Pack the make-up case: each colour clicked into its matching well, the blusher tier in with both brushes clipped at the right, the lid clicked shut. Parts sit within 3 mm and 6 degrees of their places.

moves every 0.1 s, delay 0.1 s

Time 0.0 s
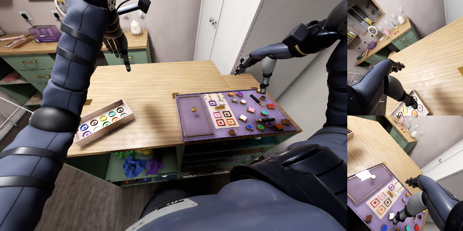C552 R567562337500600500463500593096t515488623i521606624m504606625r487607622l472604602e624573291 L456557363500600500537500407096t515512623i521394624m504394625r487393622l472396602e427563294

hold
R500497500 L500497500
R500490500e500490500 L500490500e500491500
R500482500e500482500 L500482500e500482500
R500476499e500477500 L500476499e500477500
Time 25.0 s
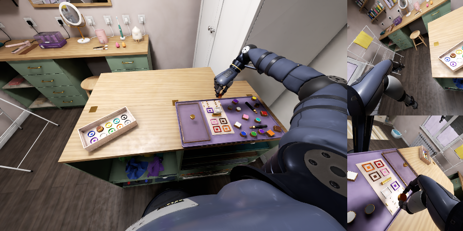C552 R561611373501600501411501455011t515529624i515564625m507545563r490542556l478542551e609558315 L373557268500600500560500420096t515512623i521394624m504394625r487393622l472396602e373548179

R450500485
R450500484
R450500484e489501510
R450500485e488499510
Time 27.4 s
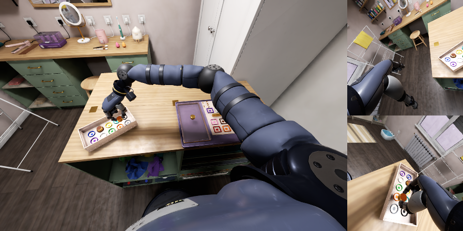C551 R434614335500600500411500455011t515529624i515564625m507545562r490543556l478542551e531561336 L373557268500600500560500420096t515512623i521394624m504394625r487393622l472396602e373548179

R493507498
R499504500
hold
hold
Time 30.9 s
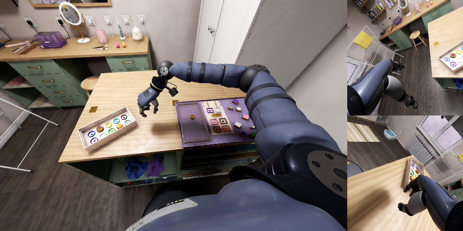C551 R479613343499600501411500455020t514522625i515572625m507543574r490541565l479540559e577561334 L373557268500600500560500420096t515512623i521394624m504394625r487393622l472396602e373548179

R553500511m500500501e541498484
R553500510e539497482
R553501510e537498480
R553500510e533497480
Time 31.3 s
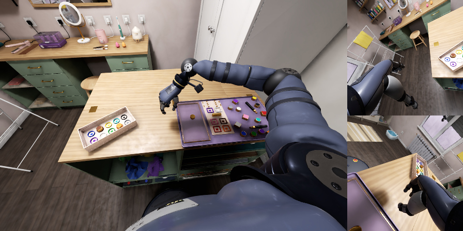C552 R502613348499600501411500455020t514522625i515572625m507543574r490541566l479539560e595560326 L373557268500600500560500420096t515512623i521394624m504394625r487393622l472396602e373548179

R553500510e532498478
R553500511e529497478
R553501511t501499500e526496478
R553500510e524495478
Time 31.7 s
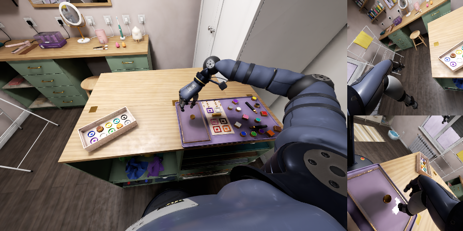C552 R526613352499600501411500455021t515522625i515572625m507543574r490541566l479539560e608558316 L373557268500600500560500420096t515512623i521394624m504394625r487393622l472396602e373548179

R553500510
R553500510
R553500510i500501500
R553500510
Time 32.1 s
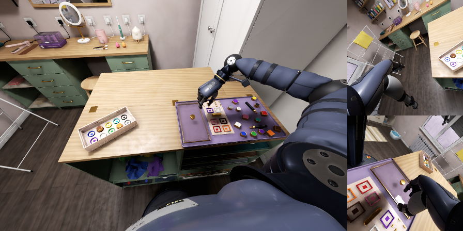C551 R546613356499600501411500455021t515521625i515572625m507543574r490541566l479539560e615557309 L373557268500600500560500420096t515512623i521394624m504394625r487393622l472396602e373548179

R553500511t500499500
R553500511
R553501510
R552503510
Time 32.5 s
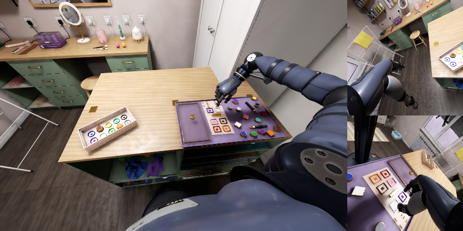C551 R572613361499600500411499455023t515520625i515573625m507543574r490541566l479539560e620556303 L373557268500600500560500420096t515512623i521394624m504394625r487393622l472396602e373548179

R551504510
R543507508
R532510506
R518510504
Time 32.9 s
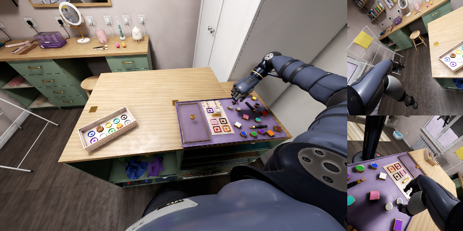C551 R591615364499600500411499455023t515520625i515573625m507543574r490541566l479539560e620557303 L373557268500600500560500420096t515512623i521394624m504394625r487393622l472396602e373548179

R508508502e498498505
R502504501
hold
hold
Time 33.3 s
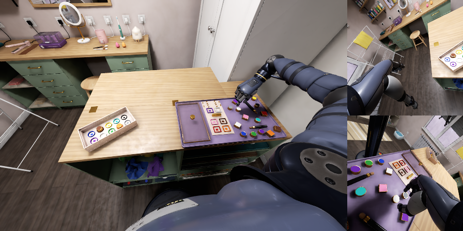C552 R596618366500600500411500455023t515520625i515573625m507543574r490541566l479539560e619557304 L373557268500600500560500420096t515512623i521394624m504394625r487393622l472396602e373548179

R501505498
R502509497
R502514498
R501517499
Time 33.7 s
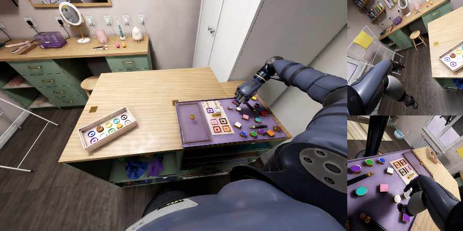C552 R597620365500600500411500455023t515520625i515573625m507543574r490541566l479539560e619557304 L373557268500600500560500420096t515512623i521394624m504394625r487393622l472396602e373548179

R500517499
R500514499t500505500i500496500
R500509500t500506500i500495500
R500505500t500506500i500495500
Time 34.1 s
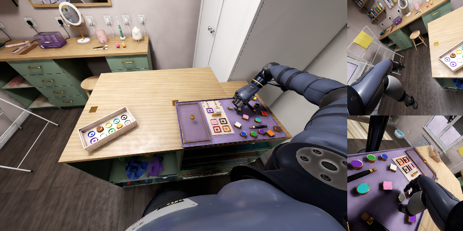C552 R597627365500600500411500455021t515521625i515572625m507543574r490541566l479539560e619559304 L373557268500600500560500420096t515512623i521394624m504394625r487393622l472396602e373548179

Rt500505500i500495500
R500501500t500505500i500495500
Rt500505500i500495500
Rt500502499i500497499
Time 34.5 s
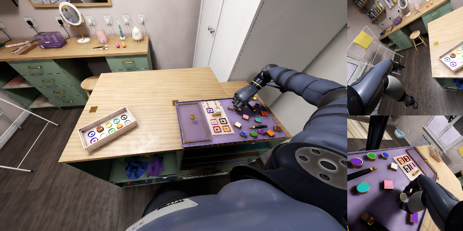C551 R597629365500600500411500455012t515528625i515566626m507543574r490541566l479539560e618559305 L373557268500600500560500420096t515512623i521394624m504394625r487393622l472396602e373548179

Rt500506498i501493498m500500498r500500499l500500498
Rt501511497i502489497m500500497r500500497l500500497
Rt501512497i502489497m500500497l501500497
Rt501512497i502489497m500500497r500500497l501501497
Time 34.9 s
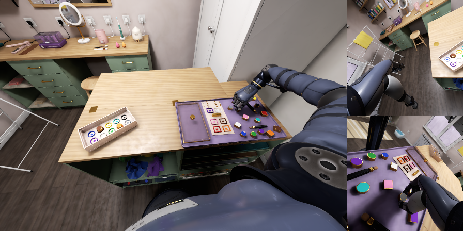C552 R597629365500600500411500455011t515529624i515565625m507543573r490541564l479539558e618559305 L373557268500600500560500420096t515512623i521394624m504394625r487393622l472396602e373548179

Rm500500497r500500497
R500498500m500500497l500500498
R500494500m500500497r500500497l500500498
R500486500
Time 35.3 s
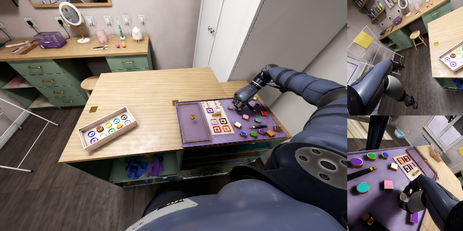C552 R597628365500600500411500455010t515529624i516565625m507543568r490540561l479539555e618559305 L373557268500600500560500420096t515512623i521394624m504394625r487393622l472396602e373548179

R497477499m500500497r500501497l500501498
R487470496
R476468493m500500497l500501498
R463474491m500501498r499501498
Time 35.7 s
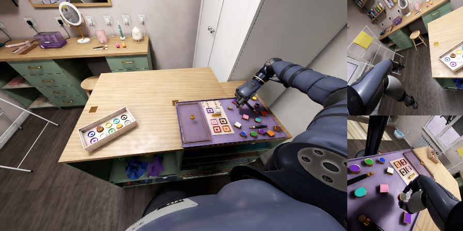C552 R593618364500600501411500455010t515529624i516565625m507543565r490541558l479540552e621556302 L373557268500600500560500420096t515512623i521394624m504394625r487393622l472396602e373548179

R453484489
R450492488
R449497488
R448500488
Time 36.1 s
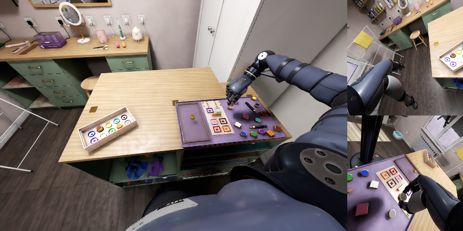C551 R573611359501600501411501455010t515529624i516565625m507544563r490542556l478541551e621556302 L373557268500600500560500420096t515512623i521394624m504394625r487393622l472396602e373548179

R448500487
R448500487e491499514
R449500487
R449499488
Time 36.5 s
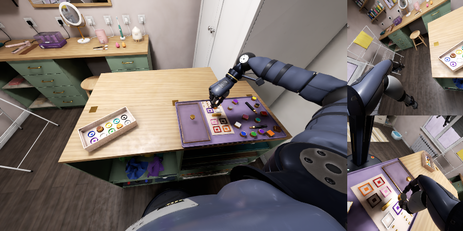C551 R553611354501600500411501455010t515529624i516565625m507544563r490542556l478541551e618556305 L373557268500600500560500420096t515512623i521394624m504394625r487393622l472396602e373548179

R449500487
R448500487
R448500488
R449500488
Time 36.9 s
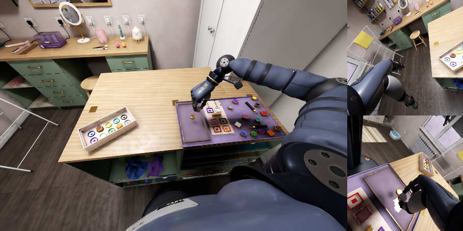C551 R528611348500600500411500455010t515529624i516565625m507544563r490542556l478541551e608558316 L373557268500600500560500420096t515512623i521394624m504394625r487393622l472396602e373548179

R449500487e472502523
R449500487e469501523
R449499488e467503522
R449499487e465501521
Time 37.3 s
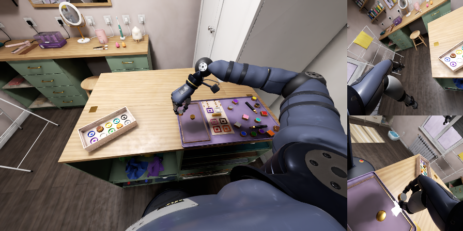C552 R508611343500600500411500455010t515529624i516565625m507544563r490542556l478541551e599559324 L373557268500600500560500420096t515512623i521394624m504394625r487393622l472396602e373548179

R448500487
R448500488
R449499488t502512497i500489497m500501499r500501500l500501500
R449499487e457500513
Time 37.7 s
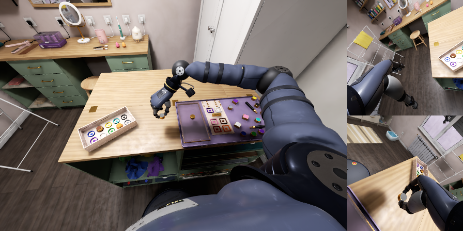C552 R485611338500600500411500455010t515529624i516565625m507544563r490542556l478541551e581560333 L373557268500600500560500420096t515512623i521394624m504394625r487393622l472396602e373548180

R449500487e453498511
R449500488e453498508
R449500488e452499505
R449499487e450499502
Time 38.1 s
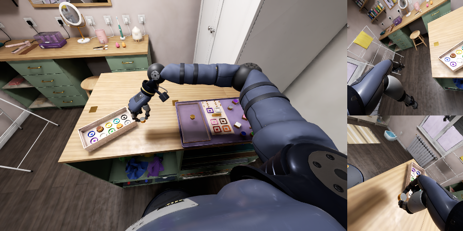C551 R460611332500600500411500455011t516529624i515565625m507545562r490543556l478542551e555560338 L373557268500600500560500420096t515512623i521394624m504394625r487393622l472396602e373548179

R449499487e451501498
R449499488e450499495
R449500487
R449502487
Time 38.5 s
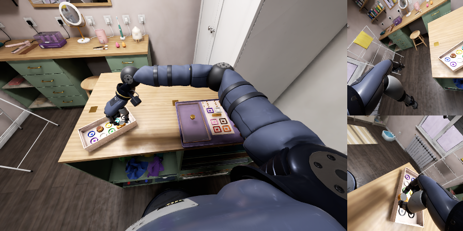C551 R440611327500600500411500455011t516529624i515565625m507545562r490543556l478542551e539559337 L373557268500600500560500420096t515512623i521394624m504394625r487393622l472396602e373548180

R451504488
R460507490
R471509493e470505486
R484509497t500511497i502488497e484504491
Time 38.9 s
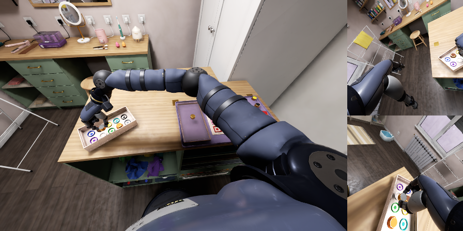C551 R418613322501600500411500455011t517529624i515565625m507545562r490543556l478542551e515561329 L373557268500600500560500420096t515512623i521394624m504394625r487393622l472396602e373548180

R494508499e494503496
Re499503499
hold
hold
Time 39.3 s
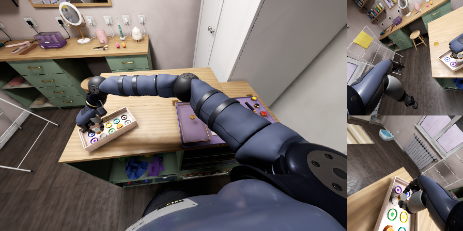C552 R415616321500600500411500455011t516529624i515565626m507545562r490543556l478542551e513563328 L373558268500600500560500420096t515512623i521394624m504394625r487393622l472396602e373548179

hold
R501509501t500513496i502486496
R501517502t500514496
R501520502i502485495
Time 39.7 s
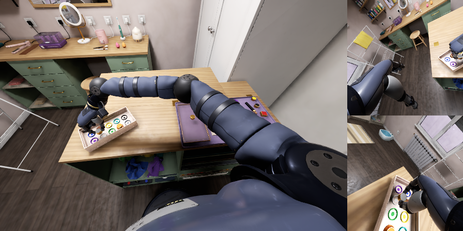C551 R415620321500600500411500455011t516530624i515565625m507545562r490543556l478542551e513566328 L373558268500600500560500420096t515512623i521394624m504394625r487393622l472396602e373548179

R500518501
R500513500
R500507499
R500505500e500500500
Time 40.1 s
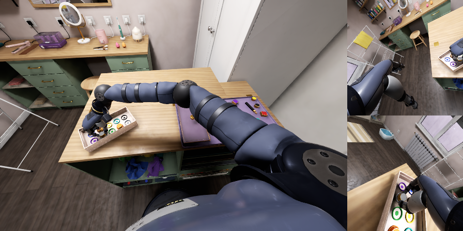C551 R415626322500600500411500455011t516529624i515564625m507545562r490543556l478542551e513569327 L373558268500600500560500420096t515512623i521394624m504394625r487393622l472396602e373548179

R500505500e499499500
R500504500
R500503500
R500504500
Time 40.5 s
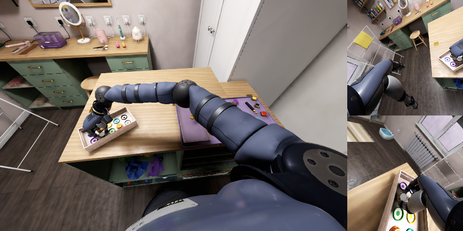C551 R415627322500600500411500455011t516529624i515564625m507545562r490543556l478542551e513569327 L373557268500600500560500420096t515512623i521394624m504394625r487393622l472396602e373548179

R500504500
hold
R500504501
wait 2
R501502501t500507498i501493498
R501500500t500501500i500499500
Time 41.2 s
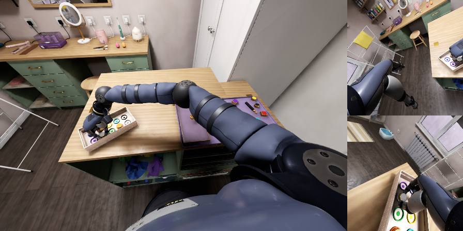C551 R414627322500600500411500455011t516529624i515564625m507545562r490543556l478542551e513569327 L373557268500600500560500420096t515512623i521394624m504394625r487393622l472396602e373548179

R500498500t500498500i500501500
R500494501t500497500i500502500
R500485500t500496500i500503500
R503477500i500503500
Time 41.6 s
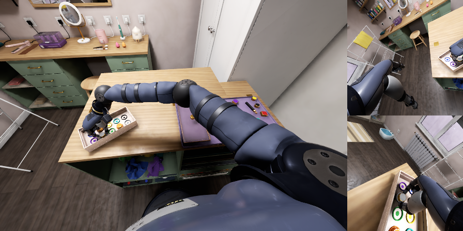C552 R415624322500600500411500455016t516526624i515567625m507545562r490543556l478542551e513567327 L373557268500600500560500420096t515512623i521394624m504394625r487393622l472396602e373548179

R513473500500502500500m500499504r500498502l500499501
R526474501500504500500i500502500m500499506r500499504l501498505e529480517
R539481501500506500500t499499500m500500506l500499503
R549491501500507500500m499500506r500499506l501499505
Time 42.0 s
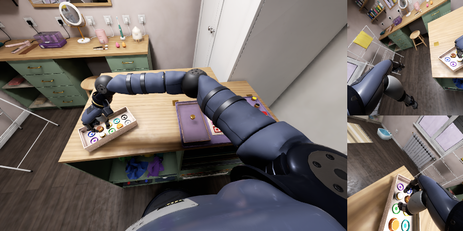C551 R425614322500600501408500460019t516524624i515570625m507544568r490541560l478540555e525560334 L373557268500600500560500420096t515512623i521394624m504394625r487393622l472396602e373548179

R553497501499507500500m499500502l501499504
R554500501499507500500t500499500m500500502r500499505e553493510
R553500500499507500500m500500502r500500502l500500502e554491506
R553500500500506499500r500500501l500500501
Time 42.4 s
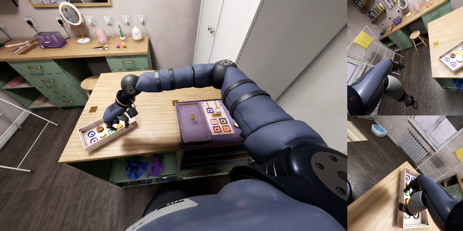C552 R448613322499600501405499470020t515523624i515571625m506544571r490540565l479539559e549556338 L373557268500600500560500420096t515512623i521394624m504394625r487393622l472396602e373548179

R553500501500506499500m500500502
R553500501499507499500i500501500m500500502
R553501501499507499500
R553501501500507500500e554495485
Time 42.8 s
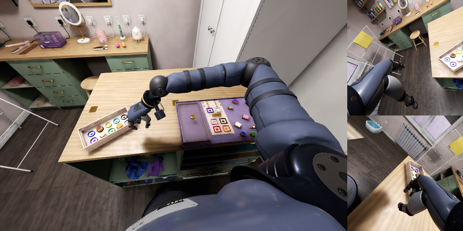C552 R471613322499600501402499480020t515523624i515572625m506544574r490540566l479539559e573555336 L373557268500600500560500420096t515512623i521394624m504394625r487393622l472396602e373548179

R553500501500507500500
R553500501500507499500t500499500
R552501501499507499500
R552501501499507499500
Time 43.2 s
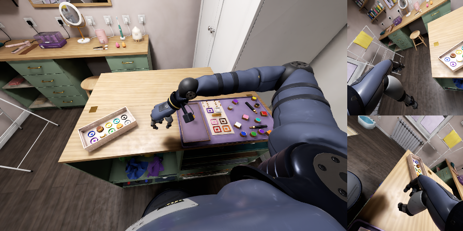C551 R494613323499600501400499491021t515522624i515572625m506544574r490540566l479539559e597554325 L373557268500600500560500420096t515512623i521394624m504394625r487393622l472396602e373548179

R553500501500507499500
R553500501500507499500
R553500501500506500500
R553500500499506500500
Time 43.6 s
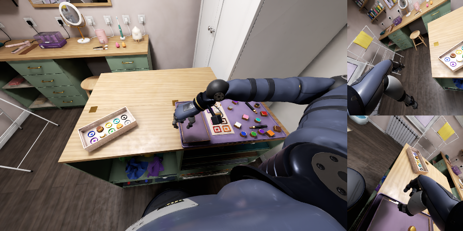C551 R518613323499600501400499502021t515522624i515572625m506544574r490540566l479539559e618554305 L373557268500600500560500420096t515512623i521394624m504394625r487393622l472396602e373548179

R552500501499507499500
R552500501500507499500t500499500i500501500
R552501501500507499500e522498444
R553501501499507500500e517500444 Le498503502
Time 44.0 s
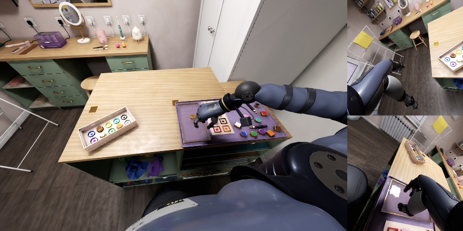C551 R541613323500600501401499512022t515521624i515573625m506544574r490540566l479539559e631552280 L373557268500600500560500420096t515512623i521394624m504394625r487393622l472396602e373548180

R553500501499507500500e512500448
R553500501500507499500e507499451
R553500501500507499500e503500455
R552500501500507500500e501502459
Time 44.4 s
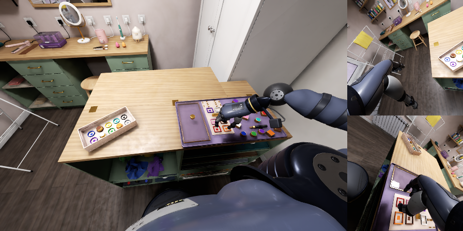C551 R561613323500600501402499522022t515521624i515573625m506544574r490540566l479539559e634552263 L373557268500600500560500420096t515512623i521394624m504394625r487393622l472396602e372549180

R552501501499507500500e499503466
R553501501499507499500t500499500e498503471
R552502501500507499500
R550504501500507499500
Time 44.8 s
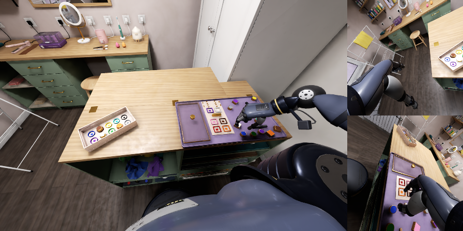C551 R584613324499600500405499532023t515521624i515573625m506544574r490540566l479539559e634554247 L373557268500600500560500420096t515512623i521394624m504394625r487393622l472396602e373549180

R541508501500505499500
R530510501500504500500
R517509501
R507507500
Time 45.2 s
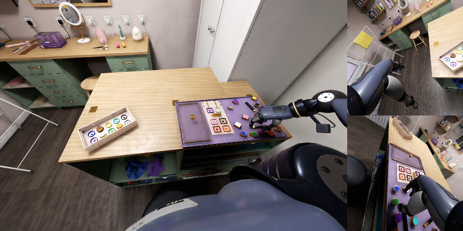C551 R600617324499600501408499539023t515520624i515573625m506544574r490540566l479539559e633554241 L373557268500600500560500420096t515512623i521394624m504394625r487393622l472396602e373549179

R501504500
hold
R500500500
hold
R500501500
R500504499
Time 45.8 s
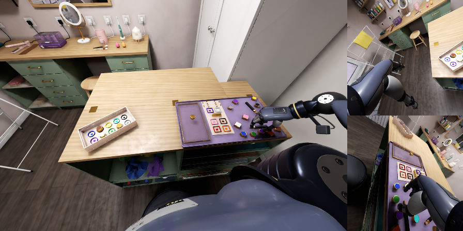C551 R601618324499600501408499539023t515520624i515573625m506544574r490540566l479539559e633555241 L373557268500600500560500420096t515512623i521394624m504394625r487393622l472396602e373549179

R499508498
R500513498
R500517499
R500517499
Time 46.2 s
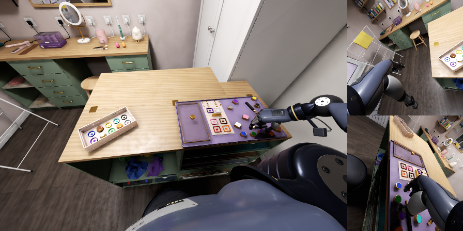C551 R601623323499600500408499539023t515520624i515573625m506544574r490540566l479539559e633555242 L373557268500600500560500420096t515512623i521394624m504394625r487393622l472396602e373549180

R500514500t500505500i500496500
R500509500i500495500
R500505500t500505500i500495500
R500502500t500505500i500495500
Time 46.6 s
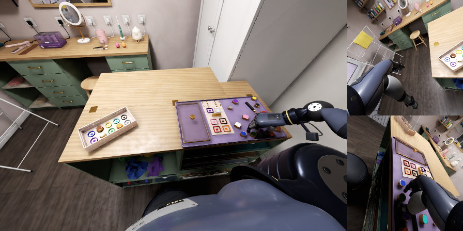C552 R601628323499600500408499539017t515525624i515569625m506544574r490540566l479539559e633556242 L373557268500600500560500420096t515512623i521394624m504394625r487393622l472396602e373549179

R500501500t500504500i500495500
Rt500504500i500495500
Rt500501499i500498499
Rt501506498i501494498m500500499r500500499l500500499
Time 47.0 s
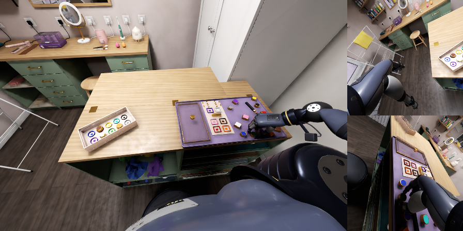C551 R601628323499600501408499539012t515528625i515565626m506544574r490540566l479539559e633556243 L373557268500600500560500420096t515512623i521394624m504394625r487393622l472396602e373549180

Rt501510497i501490497m500500497r500500497l500500497
Rt501512497i501489497l501500497
Rm500500497r500500497
Rm500500497r500500497l501501498
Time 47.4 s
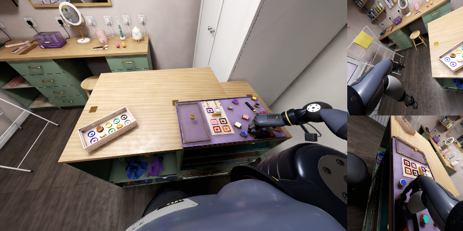C551 R601628323499600500408499539011t515529624i515564625m506544571r490540562l479539556e633556243 L373557268500600500560500420096t515512623i521394624m504394625r487393622l472396602e373549179

R500497500m500500497l501501498
R500493500m500500497r500500497l500500498e499503498
R499485500m500500497l500500498 Le501499500
R497477500500499500500m500500497r500501497l500500498
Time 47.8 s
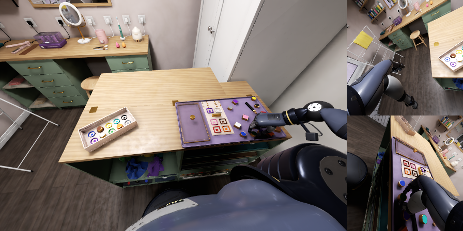C552 R601627323499600501408499539011t515529624i515564625m507544568r490540560l479540554e633557242 L373558268500600500560500420096t515512623i521394624m504394625r487393622l472396602e373549179

R486471501
R472468503499498500500m500500497l500501498
R459476505499497500500
R451486506500497500500m500501498r500501499l500501499
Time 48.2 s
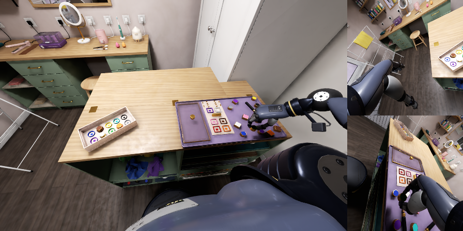C551 R593614324500600500407500537011t515529624i515564625m507544564r490541557l478541552e633555242 L373557268500600500560500420096t515512623i521394624m504394625r487393622l472396602e373548180

R448494506500497500500
R448498506500497500500
R447499506500497500500r499501499l500501500
R446499506501497501500
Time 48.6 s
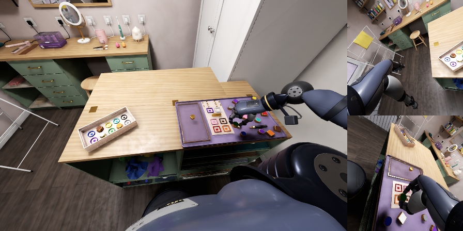C551 R567611327501600500405501532011t515529624i515564625m507545563r490542556l478542551e634552258 L373557268500600500560500420096t515512623i521394624m504394625r487393622l472396602e373548179

R447500505501497501500
R447500504500497501500
R447500504500497500500
R446499503500497500500
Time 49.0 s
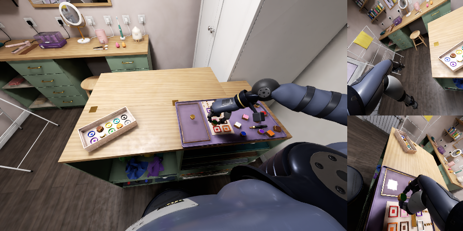C551 R544611329500600500404500527011t515529624i515564625m507545563r490542556l478542551e631552280 L373557268500600500560500420096t515512623i521394624m504394625r487393622l472396602e373548179

R446499502500497501500
R447500501501498501500
R447500501501498500500e469503553
R447499501500497500500e463501552
